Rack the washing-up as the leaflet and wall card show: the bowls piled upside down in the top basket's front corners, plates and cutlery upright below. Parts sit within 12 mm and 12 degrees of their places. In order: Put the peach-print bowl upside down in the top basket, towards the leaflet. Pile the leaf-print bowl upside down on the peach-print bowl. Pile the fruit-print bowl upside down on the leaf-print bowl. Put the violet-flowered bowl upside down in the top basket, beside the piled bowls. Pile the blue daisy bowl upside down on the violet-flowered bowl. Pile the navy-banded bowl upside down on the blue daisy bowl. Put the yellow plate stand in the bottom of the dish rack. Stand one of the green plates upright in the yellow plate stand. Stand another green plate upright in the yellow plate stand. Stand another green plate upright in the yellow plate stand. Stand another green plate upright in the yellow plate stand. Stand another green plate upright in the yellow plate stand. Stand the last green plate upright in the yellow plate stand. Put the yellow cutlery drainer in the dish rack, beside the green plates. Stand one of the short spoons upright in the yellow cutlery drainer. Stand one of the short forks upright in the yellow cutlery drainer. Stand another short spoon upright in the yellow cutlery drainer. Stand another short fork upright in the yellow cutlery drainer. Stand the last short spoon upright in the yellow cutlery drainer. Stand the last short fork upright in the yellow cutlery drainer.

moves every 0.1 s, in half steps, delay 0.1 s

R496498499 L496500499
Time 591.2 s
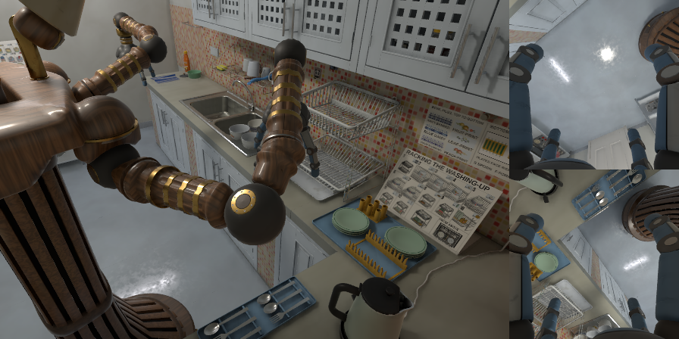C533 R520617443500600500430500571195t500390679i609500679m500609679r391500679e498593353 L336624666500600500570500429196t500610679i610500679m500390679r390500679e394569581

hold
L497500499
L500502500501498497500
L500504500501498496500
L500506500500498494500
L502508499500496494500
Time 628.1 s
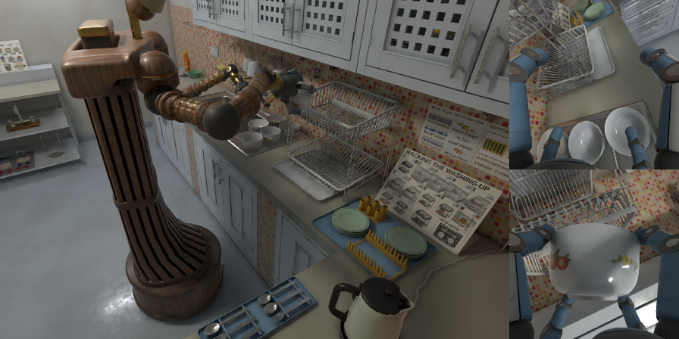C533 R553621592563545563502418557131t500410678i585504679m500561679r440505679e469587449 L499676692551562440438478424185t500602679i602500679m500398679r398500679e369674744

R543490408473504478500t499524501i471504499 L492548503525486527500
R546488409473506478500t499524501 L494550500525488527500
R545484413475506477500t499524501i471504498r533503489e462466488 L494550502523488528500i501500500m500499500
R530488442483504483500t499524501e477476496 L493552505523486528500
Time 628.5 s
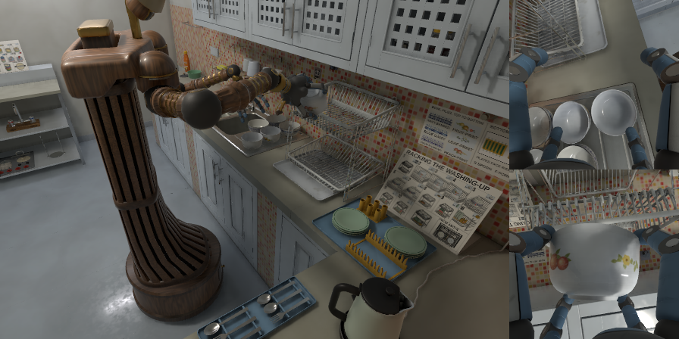C533 R564619571573544552490432572131t500410678i585504679m500561679r440505679e458578445 L498689693541581458451480415187t500603679i603500679m500397679r397500679e375666750

R510492479494502494500t499524501e496492499 L493552505524486530500
Rt499524501i471505499e508500504 L495550504524488530500
Rt499524501 L495552504523488528500t500501500i501500500r499500500
Rt499524501 L495550504525488527500
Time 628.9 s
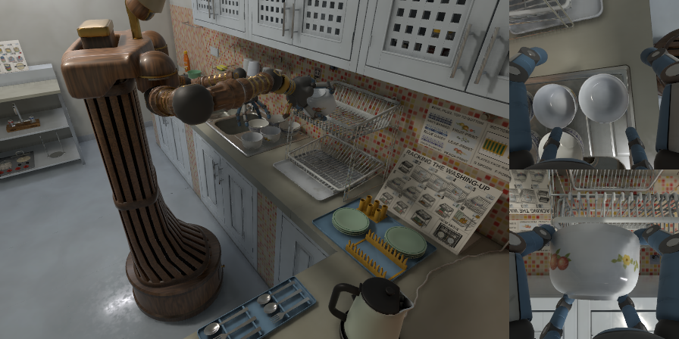C533 R568618565576543548488436576131t500410678i586504679m500561679r440505679e457577444 L497701695525594476464486408188t500603679i604500679m500396679r397500679e388658752

Rt499523501 L496550501525488527500
Rt499523501 L498550501523486528500e579476490
Rt499523501 L498548501522488526500e578478487
Rt499523501m501465490r533502489 L496530501517492517500
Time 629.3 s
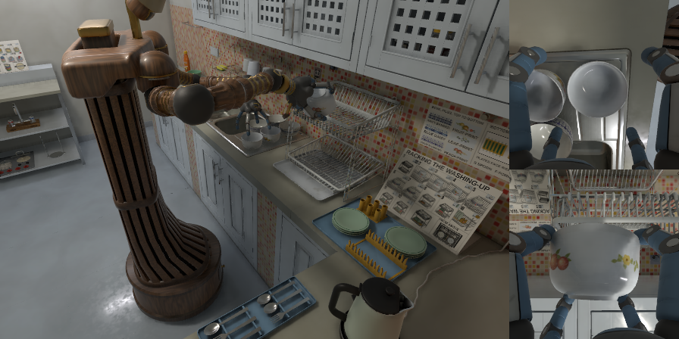C533 R567618565576543548488436576131t500410678i586504679m500561679r440505679e457577444 L496713696505600495476496403189t500604679i605500679m500396679r396500679e404654751

Rt499523501 L496510499
Rt499523501
Rt499523501r534503489
Rt499523501
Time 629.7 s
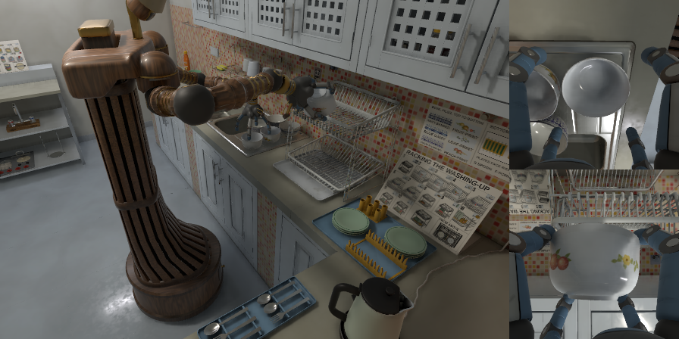C533 R567618566576543548488436576131t500410678i586505679m500561679r440505679e457577444 L495716696500600500478501402189t500604679i605500679m500396679r396500679e406653750

Rt499523501r533503489
Rt499523501
R497498503t499523501 L499500503
Rt499523501
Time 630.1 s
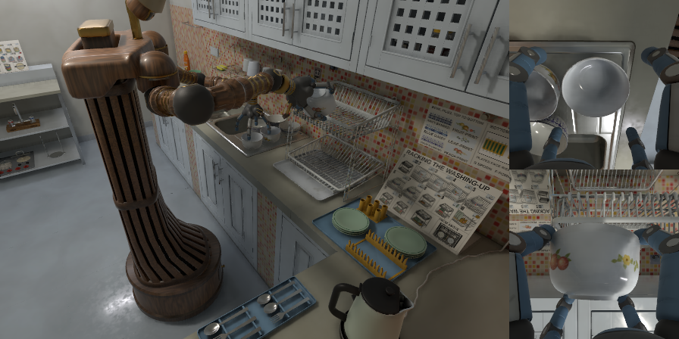C533 R568618566576543548488436576131t500410678i586504679m500561679r440505679e457577444 L495716696500600500478500402189t500604679i605500679m500396679r396500679e406653750

Rt499523501
Rt499523501
Rt499523501
R510496509501500497500t499523501 L496506501t500495500i495500500m500504500r505500500
R543498531504500494500t499523501 L496522501t500496501i494500502m500505502r506500502
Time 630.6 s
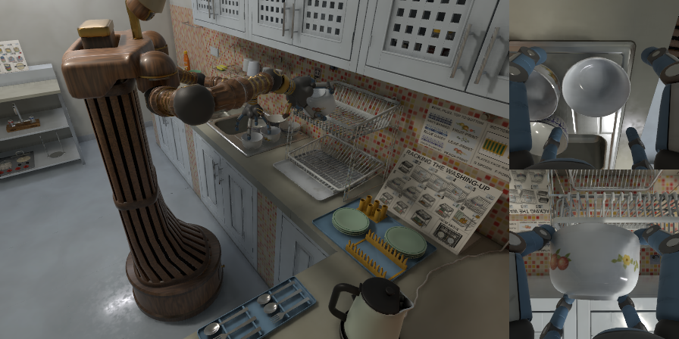C533 R568618566576543548488436576131t500410678i586504679m500561679r440505679e459578445 L495716696500600500478500402189t500604679i605500679m500396679r396500679e406654750

R575502549505500492500t499523501 L497534503t500499500i498500500m500501500r501500500
R590504555505500490500t499523501e590552548 L499540504t500497500i496500500m500504500r504500500
R589504551503500490500t499523501m500465490 L496540501498500501500t500493499i492500499m500508499r508500499
R579508548504500492500t499523501 L492538501t500490500i489500500m500510500r511500500
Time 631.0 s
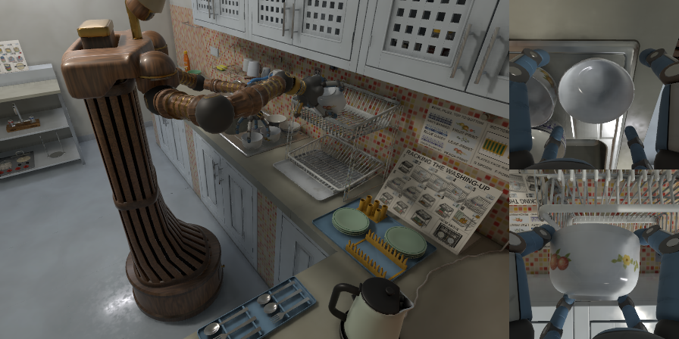C533 R585619576578537550484434573131t500410678i586505679m500561679r440505679e476588454 L495724697500600500478500402179t500600679i599500679m500401679r401500679e404658748

R573512548504502494500t499523501 L492530501t500498500i495500500m500503500r504500500
R566518548t499523501i472505499e566538559 L494516500t500499500i495500500m500504500r505500500e502502499
R561524546499500498500t499523501e561522563 Li495500500m500504500r504500500
R557528541496500501500t499523501r533503489e554508561 Lt500497500m500503500
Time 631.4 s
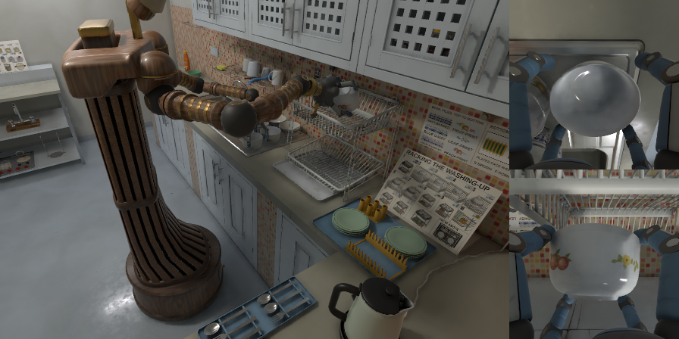C533 R602623587579534551482433572131t500410678i586505679m500561679r440505679e490596466 L494730697500600500478500402166t500594679i590500679m500408679r410500679e403659748

R551534535494500506500t499523501e547492559 Lt500496500i495500500m500504500r504500500
R541536530493500509500t499523501e540476558 L496500499t500495500i495500500m500504500r504500500
R531540527490502512500t499523501 Lt500495500i495500500r504500500
R524542519486502516500t499523501 Lt500496500i495500500m500504500r505500500
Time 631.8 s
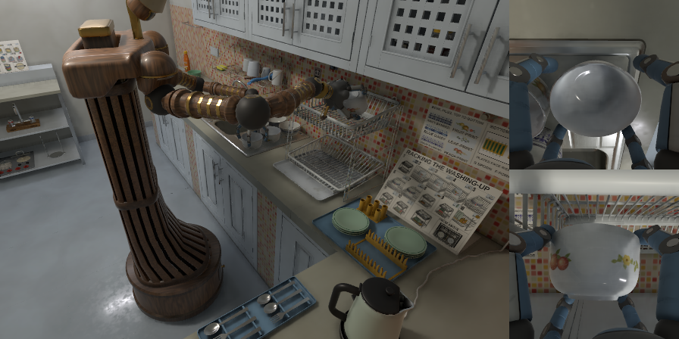C533 R614632595577540550485436575131t500410678i586505679m500561679r440505679e498591477 L494730697500600500478500402157t500589679i584500679m500413679r415500679e403659748

R517542513485500516500t499523501 Lt500496500i495500500m500504500r505500500
R509540507485500518500t499523501r534504489 Lt500496500i495500500m500504500r505500500
R503538503485502523500t499523501 L497500499t500496500i495500500m500504500r505500500
R497534497481502524500t499523501r533504489e516444562 Lt500496500i495500500m500504500r505500500
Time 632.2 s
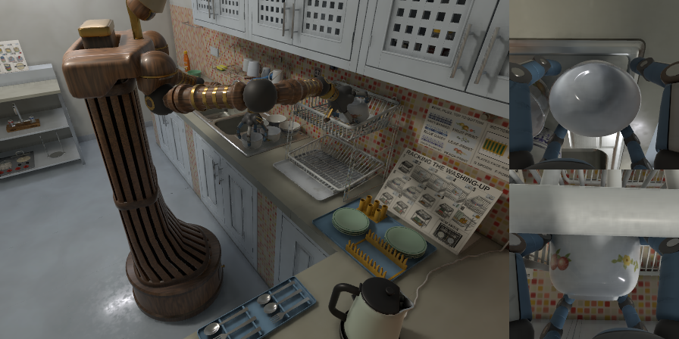C533 R618643597570556544494443582131t500410678i586505679m500561679r440506679e502581488 L494730697500600500478500402148t500584679i578500679m500417679r420500679e403659748

R492528495480500526500t499523501e515456558 Lt500496500i495500500m500504500r505500500
R487522492481500528500t499522501e516480550 Lt500496500i495500500m500504500r500501500
R484516491481502528500t499522501e518498544 Lt500496500i495500500m500504500
R484508491481502528500t499522501e519502546 Lt500496500i499500500m500504500r499500500
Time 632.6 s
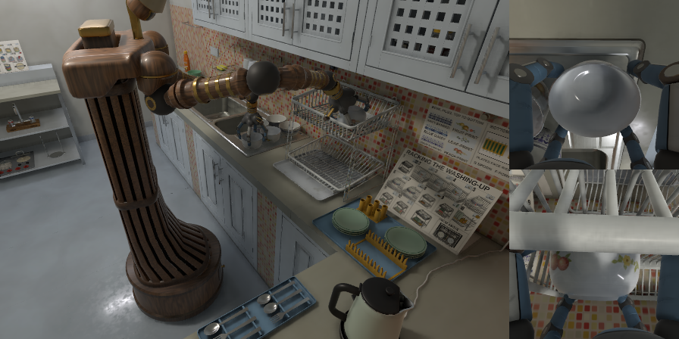C533 R616650596558574534505455589131t500411678i586505679m500561679r440506679e505574498 L494730697500600500478500402138t500579679i574500679m500422679r422500679e403659748

R485502495485500524500t499522501e518502544 L497498499t500496500i501500500m500505500
R489498500492500513500t499522501e513506529 Lt500496500i501500500
Rt499522501r533503489e507508514 Lt500499500m500499500
Rt499522501m499465490 Lt500494500i490500500m500508500r509500500
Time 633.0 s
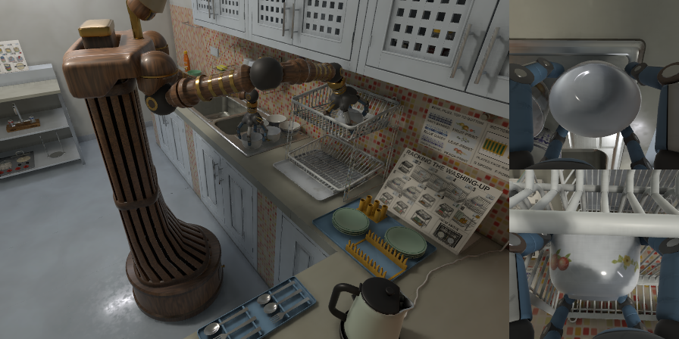C533 R614652595546584527511464593131t500411678i586505679m500561679r440506679e506573503 L494730697500600500478500402133t500576679i575500679m500424679r421500679e403659748

Rt499522501 Lt500488499i481500498m500518498r519500499
R497498499t499522501 Lt500482499i474500497m500527497r526500498
Rt499522501
Rt499522501 L497496499t500484498m500525497
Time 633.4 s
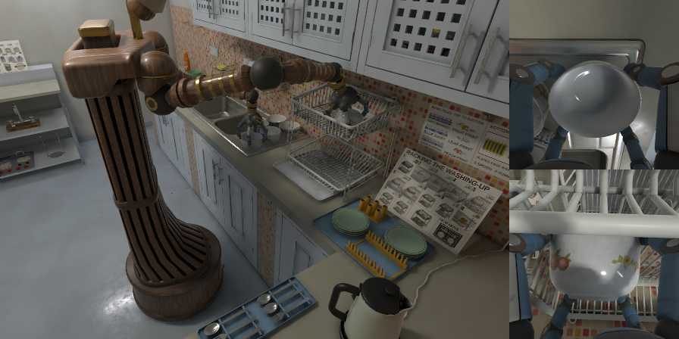C533 R614652595546584527511464593131t500411678i585505679m500561679r440506679e507573503 L494730697500600500478500402129t500574679i572500679m500425679r423500679e403659748

R495496498t499522501r532503490
Rt499522501
Rt499522501r533503489
Rt499522501
R497498499t499518501i476503499m500470492r528503491 L497494499
Rt499508501i490501501m500487498r512501498 L498472501
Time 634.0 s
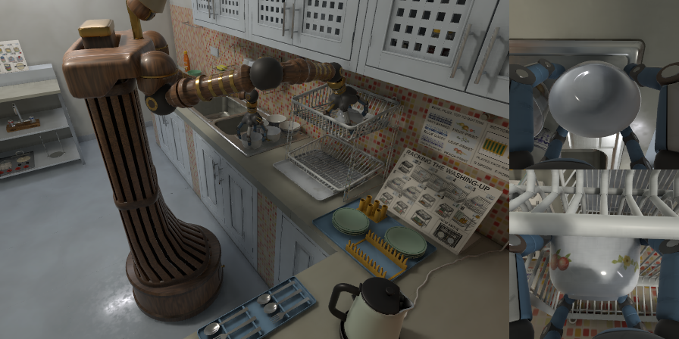C533 R613652594547584527511464593131t500411678i585505679m500561679r440506679e506573503 L494730697500600500478500402129t500574679i572500679m500425679r423500679e403659748

R497496499t500499500i500500501m500500501r499500500 L499442503
R498496501t500499500i501500500m500501500r499500500 L501426502
R496496501t500498500i501500500m500501500r498500500 L501426502e519464510
Rt500498500i501500500m500501500 L499428498e517464511
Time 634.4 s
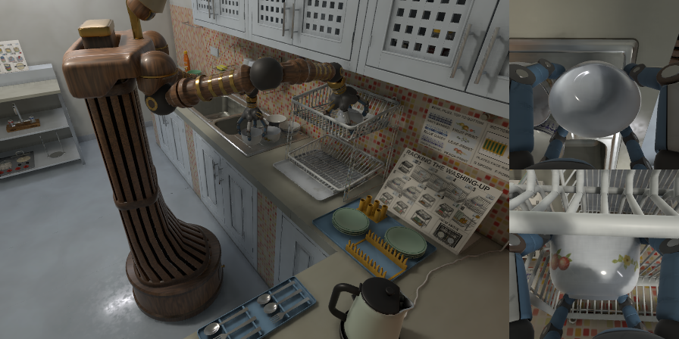C533 R614652595547584527511464593135t500408678i588505679m500563679r438506679e507573503 L494718697500600500478500402129t500574679i572500679m500425679r423500679e404653750

R496494499499500498500t500497500i503500500m500504500r496500500 L497430499499502498500e509470512
R492480496505500492500t500494500i510497500m500515500r485497500 L496434495493504492500e495482510
R488462491514500484500t500490500i517495499m500526499r474496500e486502461 L498440494489506487500e481492511
R485450488516500479500t500489500i522495498m500531499r468495500e481516443 L500446489485510482500
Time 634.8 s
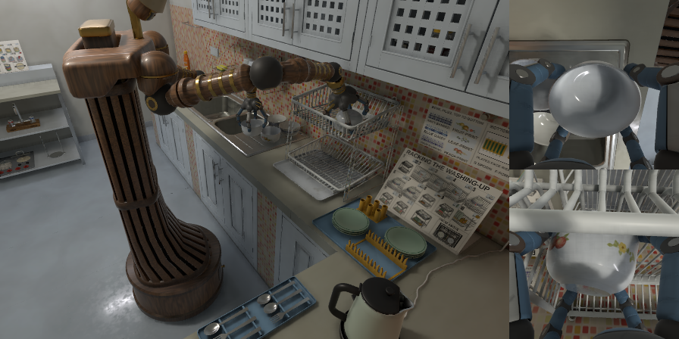C533 R613649595550581530509461592149t500403678i595504679m500571680r430504679e504572498 L495703696505600496476497403129t500574679i572500679m500425679r423500679e402649753

R484448491518500474500t500488500i514497499m500528499r471497499 L504452488481512477500
R483450489520500474500t500494501i505499500r481498499 L506456487478512474500
R478450487521498475500i498500501e477536436 L505456490478512474500
R470452481519498476500t500502500e474552429 L505458490478512474500
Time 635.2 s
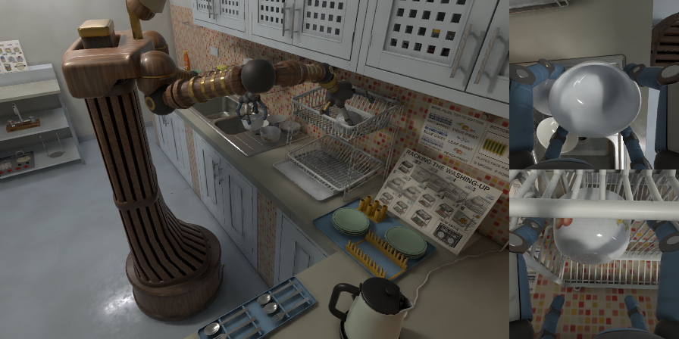C533 R610637593564566539501448585193t500390679i612500678m500603679r397500679e497574483 L496693693521596481466488407129t500574679i572500679m500425679r423500679e391654754

R463456475518500479500t500504500i498500501e469542432 L506458487478512474500
R456458471515500482500t500505500i497500501 L505456490478512474500
R450464469511500483500t500503500i496500500 L500454489478512474500
R445472467510500486500i495500500 L501452491477512472500
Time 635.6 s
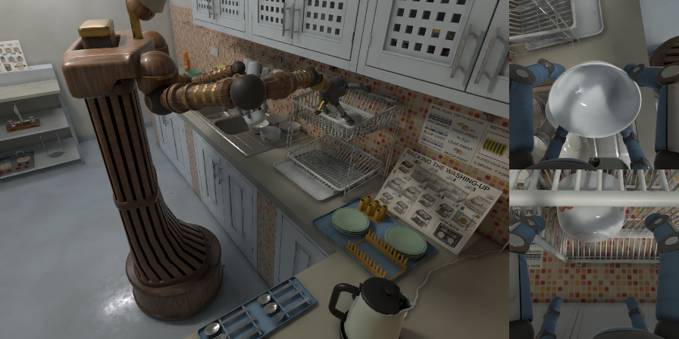C533 R602627587573550546492439579189t500395679i609500679m500604679r396500679e489582468 L498683690536585462454481413129t500574679i572500679m500425679r423500679e381663751

R441478462507500489500i496500500 L505450492477512472500e470538481
R436484459504500494500 L505454492478512474500
R430488459503500497500e451510452 L505456492480512473500
R425490457e441498449 L507456489478512474500
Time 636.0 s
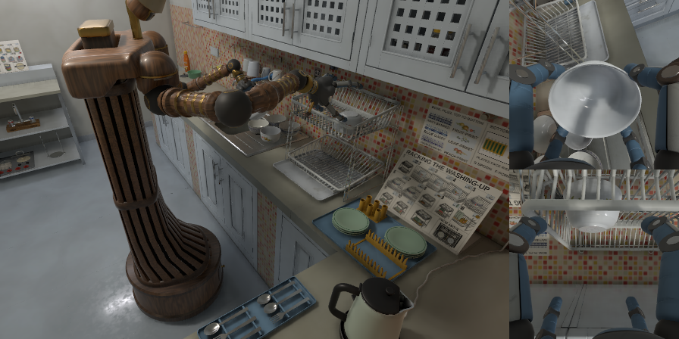C533 R589622579577543548488436576188t500396679i604500679m500604679r396500679e477586455 L500672688548569445442478421129t500574679i572500679m499425679r423500679e375672746

R425490451e436492453 L506456487477512472500
R428490449e433486456 L505456485477512472500
R432492452499498503500e433476463 L506454487478512474500
R454496468e456480480 L509454488478512474500i477499497r524499498
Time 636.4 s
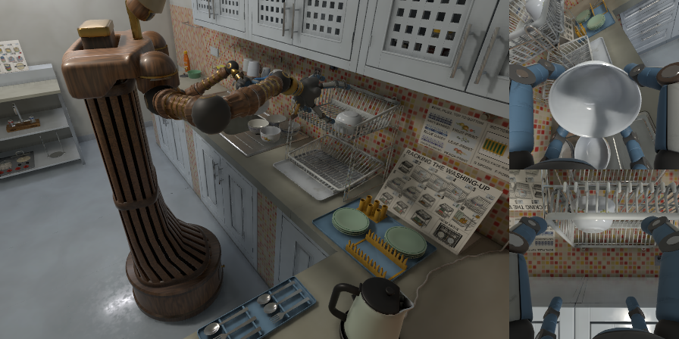C533 R573620569577542548487436576188t500396679i604500679m500604679r396500679e461584445 L502662684554548431431479431129t500574679i572500679m499425679r423500679e374681739

L509454490477512472500
R498502501 L510458492477512472500
L511458490478512474500
L508458487478512474500
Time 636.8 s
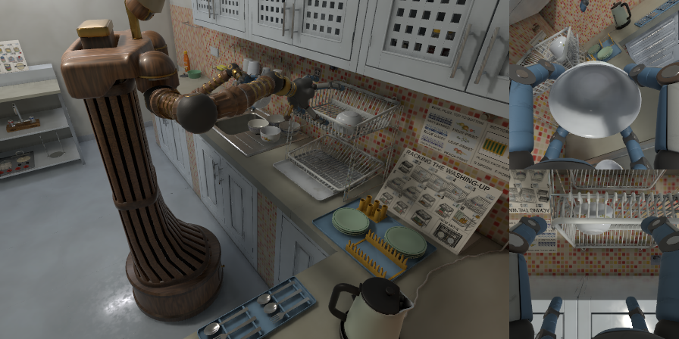C533 R569620566576543549487436576188t500396679i604500679m500604679r396500679e459583444 L505651682554524419420483442129t500574679i572499679m499425679r423499679e378688732

L503456486477512472500
L502456487477512472500
L503456486478512474500
L509458488478512474500e536514476
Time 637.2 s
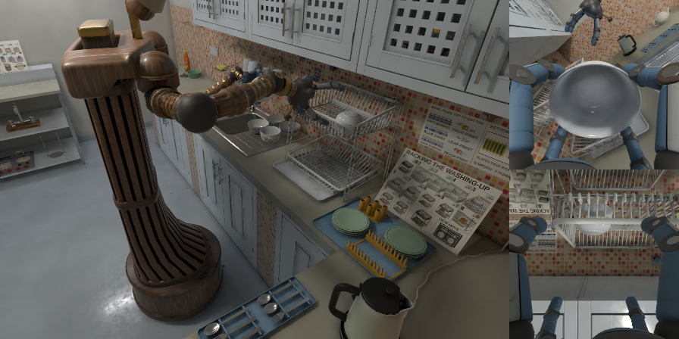C533 R569619566576543549487436576188t500396679i604500679m500604679r396500679e459583444 L506641679548500412413492452129t500574678i572499679m499425679r423499679e384694724

L510460488478512474500e539510477
L507472491484508480500e527508482
L501488496493502492500
hold
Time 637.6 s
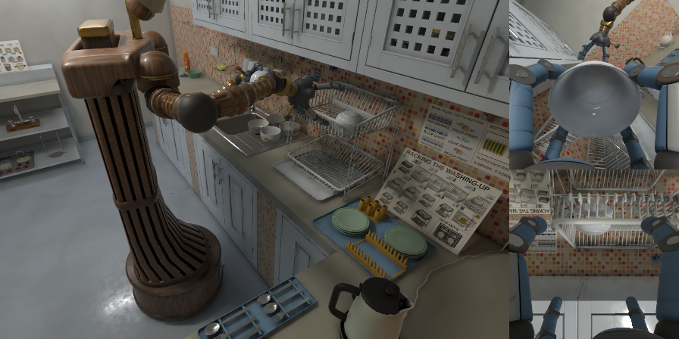C533 R569620566576543549487436576188t500396679i604500679m500604679r396500679e459582444 L508634676540482410409500459129t500574678i572499679m499425679r423499679e389695721

hold
hold
hold
hold
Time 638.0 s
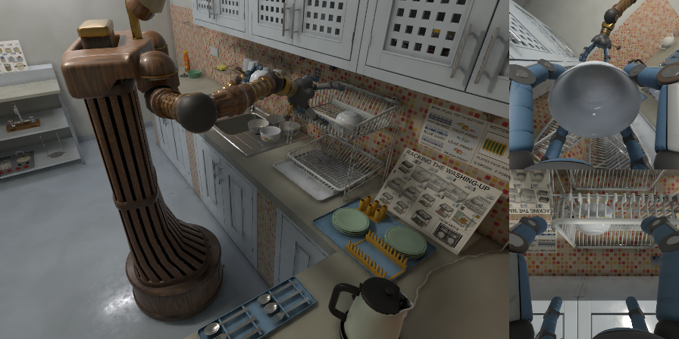C533 R569620566576543549487436576188t500396679i604500679m500604679r396500679e459583444 L508633676540481410409500459129t500574678i572499679m499425679r423499679e389696721

R498496501
hold
Lt500485499i477500497r524498498
hold
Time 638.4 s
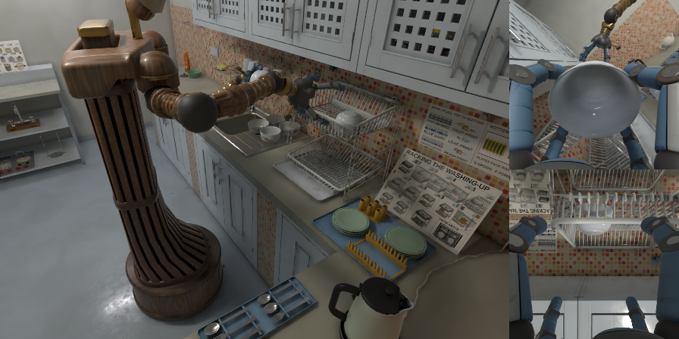C533 R569619566576543549487436576188t500396679i604500679m500604679r396500679e459582444 L508634676540481410409500459129t500574679i572499679m499425679r423499679e389696721

hold
R476504532510498511500m500501500
R452510562521494522500t500499500i501500500m500502500r499500500
R445510571525494527500e528512513
R445508571525494527500r498500500e529510515
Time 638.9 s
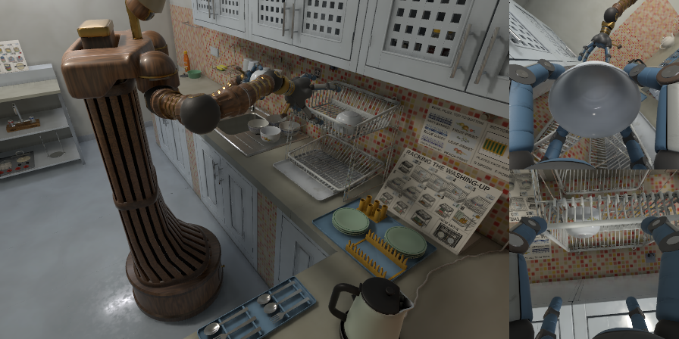C533 R563621574570546555493427568190t500395679i605500679m500605679r395500679e463585445 L508634676540481410409500459129t500574679i572499679m499425679r423499679e389696721

R441504572524492525500t500499500i501500500r499500500e531518516
R441504572524492525500t500499500i501500500m500501500e533526516
R445506567525492527500e533532516
R447508566525492527500t500499500i501500500r499500500e533536514
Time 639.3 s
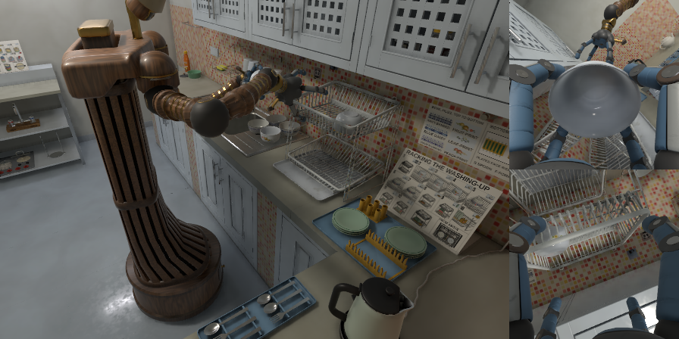C533 R550623591557547567507416553193t500394679i606500679m500606679r394500679e469590448 L508634676540481410409500459129t500574679i572499679m499425679r423499679e389696721

R449510565524492525500
R449512570524492525500t500499500i501500500m500501500r499500500
R452508573527492526500
R453504575527492526500t500499500i501500500r499500500e545562535
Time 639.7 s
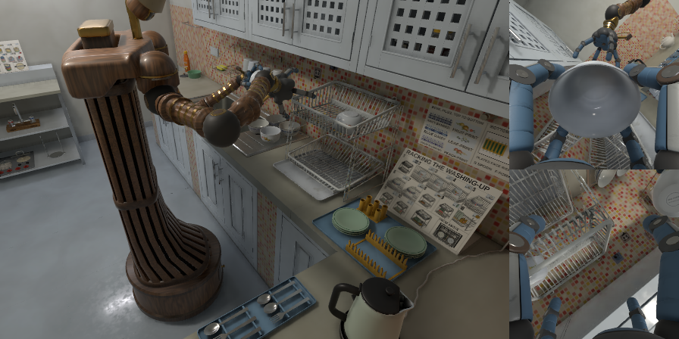C533 R539625607544543578523410537195t500393679i607500679m500607678r393500679e478604453 L508634676540481410409500459129t500574679i572499679m499425679r423499679e389696721

R449504576524492525500
R446506575524492525500t500499500i501500500m500501500
R445506571524492525500
R445506567524492525500t500499500i501500500r499500500e530588547
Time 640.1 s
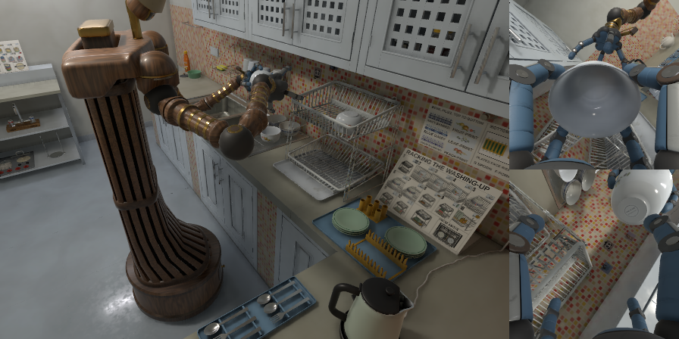C533 R528626624531535588540411521195t500391679i609500679m500608678r392500678e486621462 L508634676540481410409500459129t500574679i572499679m499425679r423499679e389696721

R445506565527494526500e523594551
R445508565527494526500t500499500m500501500e518602555
R443512565524492525500
R447512560523492523500
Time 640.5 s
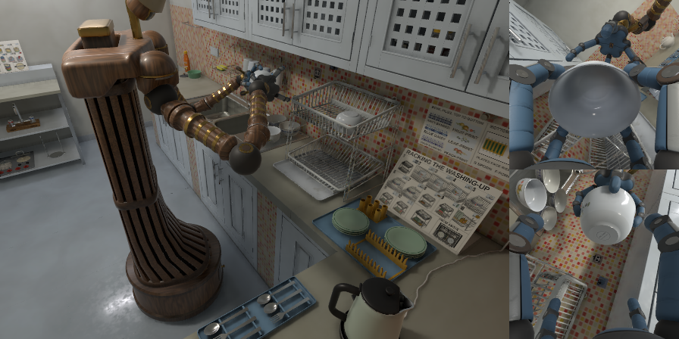C533 R516628639521523595557418507195t500390679i610500679m500610678r391500678e490643474 L508634676540481410409500459129t500574679i572499679m499425679r423499679e389696721

R466506536516496514500
hold
R495498498
hold
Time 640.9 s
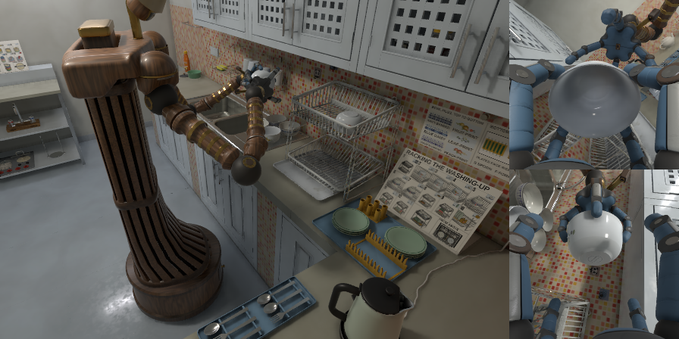C533 R510629646516516597564423502195t500390679i610500679m500610678r391500678e490652479 L508634677540481410409500459129t500574679i572499679m499425679r423499679e389696721

hold
hold
R502502523t500502500i498500500m500498500r502500500
R504506547t500504500i497500500m500496500r503500500
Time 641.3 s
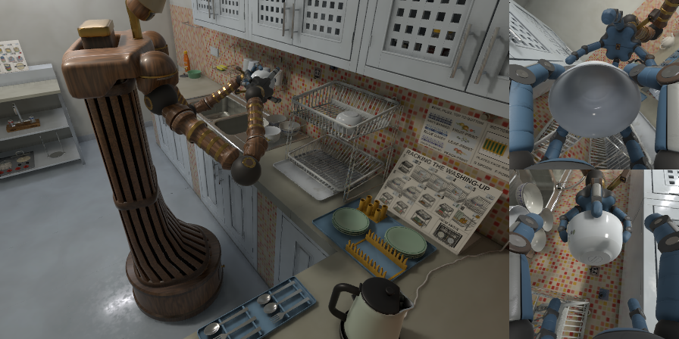C533 R510629647516516597564423502195t500390679i609500679m500610678r391500678e491653481 L508633676540481410409500459129t500574679i572499679m499425679r423499679e389696721

R507508559t500505501i494500502m500493502r507500502
R507506559t500512504i483500505m500483505r517500505e527516563
R507506555t500502500i499500500m500498500r502500500e526510559
R508504552500502500500t500506501i489500502m500489502r511500502e523508558
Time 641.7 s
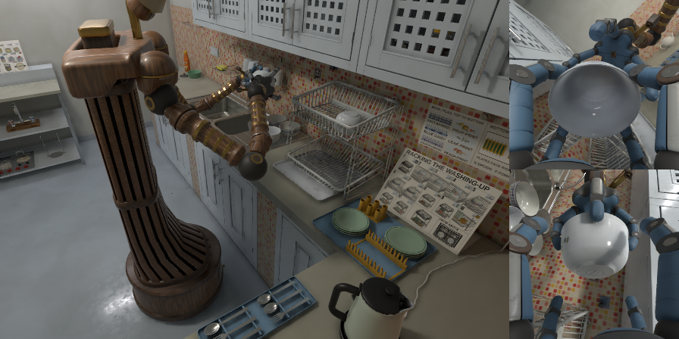C533 R513632661516516597564423502178t500400681i598500682m500597682r403500682e497656495 L508634677540481411409500459129t500574679i572499679m499425679r423499679e389696721

R508502552t500495498i507500497m500506497r494500497
R507500549t500501500i499500500m500498500r501500500
R504500528t500512502i483500502m500482502r517500502
Rt500500499i502500499m500503499r497500499
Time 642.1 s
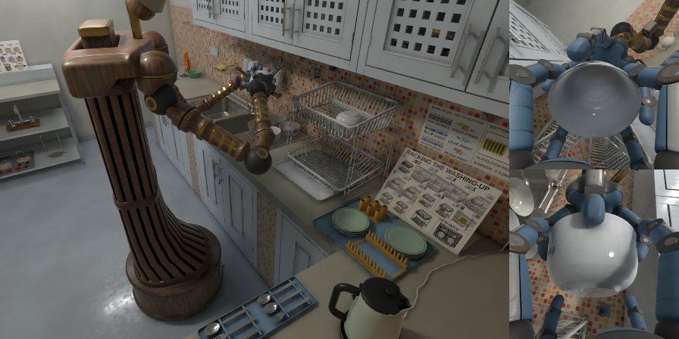C533 R515632671516517597564423502175t500401680i597500681m500595681r404500681e501658505 L508634677540481411409500459129t500574679i572499679m499425679r423499679e389696721

Ri505500498
R498496494t500497498m500508497r492500497
Ri505500498
hold
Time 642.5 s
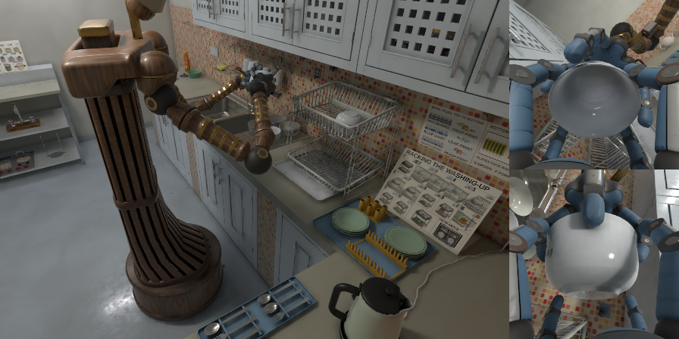C533 R514632671517516597564423502177t500400679i602500679m500597679r403500679e500658506 L508634677540481411409500459129t500573679i572499679m500425679r423499679e389696721

Rm500496500r503500500
Rm500496500r504500500
Rm500496500
Rm500496500r504500500
Rm500496500r504500500
Rm500496500r504500500
Rm500496500r504500500
Rm500495500r504500500
Rm500495500r504500500
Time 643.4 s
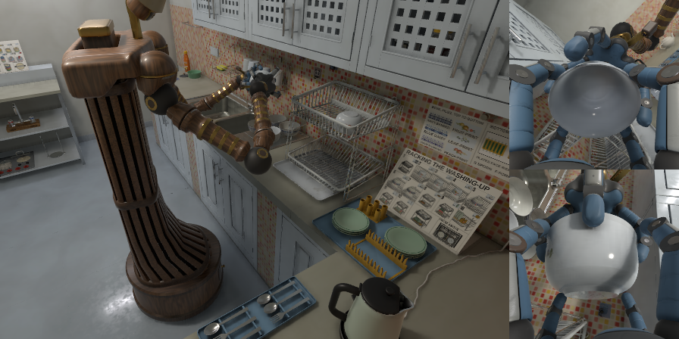C533 R515632671517516597564423502166t500400679i602500679m500586679r412500679e500658506 L508634677540481411409500459129t500573679i572499679m500425679r423499679e389696721

Rm500495500r504500500
Rm500495500r504500500
Rm500495500r504500500
Rm500495500r504500500
Rm500495500r505500500
Rm500495500r505500500
Rm500495500r505500500
Rm500495500r505500500
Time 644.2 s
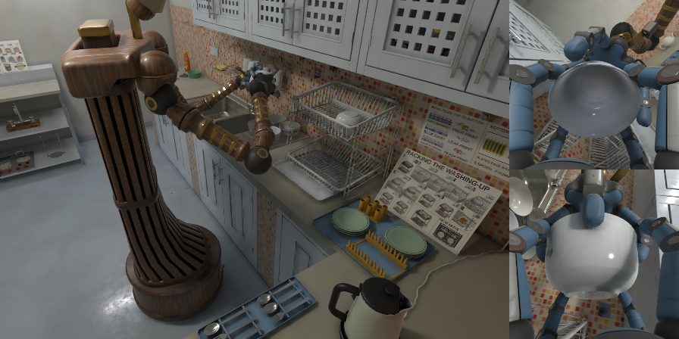C533 R515632671517516597564423502156t500400679i602500679m500576679r422500679e500658506 L508634677540481411409500459129t500573679i572499679m500425679r423499679e389696721

Rm500495500r505500500
Rm500495500r505500500
Rm500495500r505500500
Rm500495500r505500500
Rm500495500r505500500
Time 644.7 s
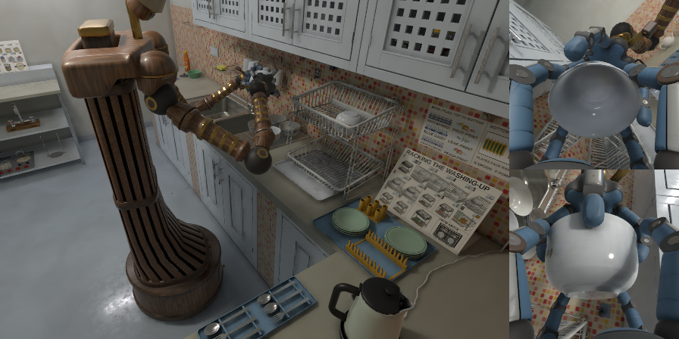C533 R515632671517516597564423502150t500400679i602500679m500570679r427500679e500658506 L508634677540481411409500459129t500573679i572499679m500425679r423499679e389696721

Rm500495500r505500500
Rm500495500r505500500
Rm500495500r505500500
Rm500495500r505500500
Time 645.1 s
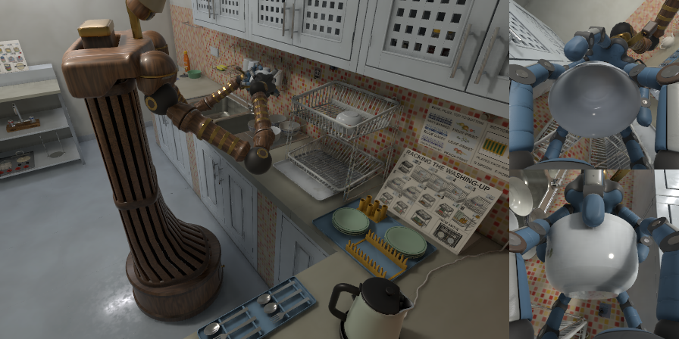C533 R515632671517516597564423502145t500400679i602500679m500565679r433500679e500658506 L508634677540481411409500459129t500573679i572499679m500425679r423499679e389696721

Rm500495500r505500500
Rm500495500r505500500
Rm500495500r505500500
Rm500495500r505500500
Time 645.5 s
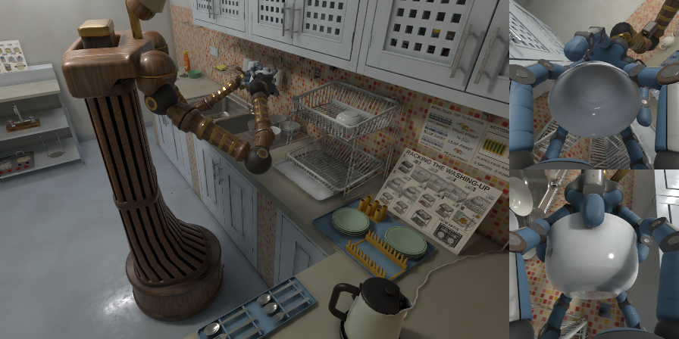C533 R515632671517516597564423502139t500400679i602500679m500559679r438500679e500658506 L508634677540481411409500459129t500573679i572499679m500425679r423499679e389696721

Rm500495500r505500500
Rt500507501i498500501m500498500r502500500
R497498499t500525501i481500504m500484496r516500496
R497496499t500536499i463500503m500469489r531500490
R498496501t500542498i453500501m500458483r542499484
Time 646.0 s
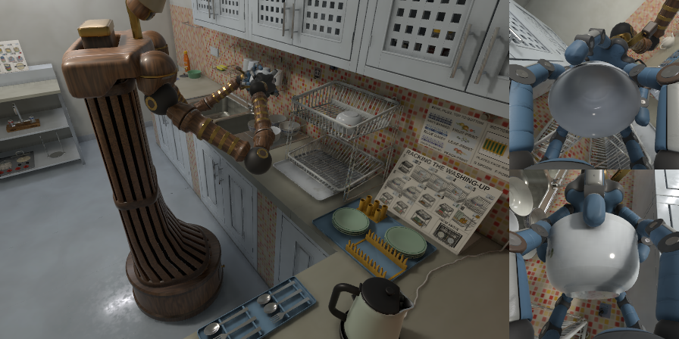C533 R515632671517516597564423502132t500405678i593500681m501557679r443502678e500658506 L508633677541481411409500459129t500573679i572500679m500425679r424499679e389696721

Rm499457482 Li476499496
Ri460500500r540497485
hold
R497496499i461501500m499458483
R498496501
R498496501500500500500
